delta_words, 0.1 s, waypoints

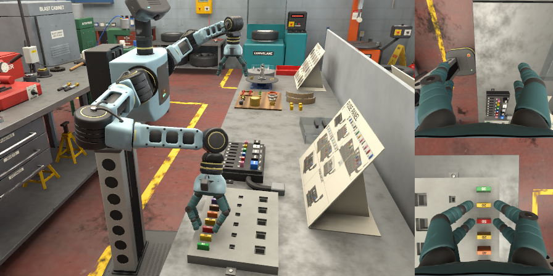R -6 552 693, -9 91 -41, -98 -1 19, 33, tips 19 -25 131, 19 25 131, -19 25 131, -19 -25 131. L 116 344 1552, 0 100 0, 98 0 -19, 112, tips 19 66 131, 19 -66 131, -19 -66 131, -19 66 131. Base. Camera 1473, 0 40 92, 100 1 0

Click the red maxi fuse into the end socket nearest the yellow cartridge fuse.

R down 9 tipaway 0t500501500i500501500m500500500r500500500 L away 1 tipaway 0 B500500500
